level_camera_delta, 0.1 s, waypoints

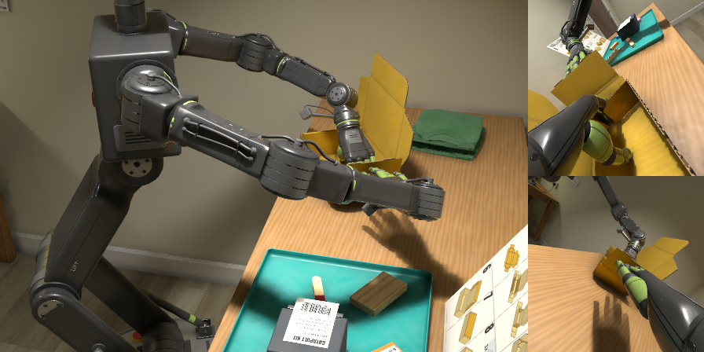R 241 829 1246, -9 92 39, -20 -40 89, 29, tips 56 104 74, 27 142 99, 4 153 101, -17 143 100, -40 123 85. L 199 869 1439, 3 99 -13, -22 13 97, 62, tips 15 -6 124, 20 -80 125, 4 -85 125, -12 -79 122, -28 -109 99. Base. Camera 1732, -1 50 86, 100 2 0

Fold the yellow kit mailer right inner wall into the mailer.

R499500505501500500501t499500500i500502497m500502498r500502497l500500500 L500504499499500500496t500496500i500500500m500500500r500500500l499500501 B500500500
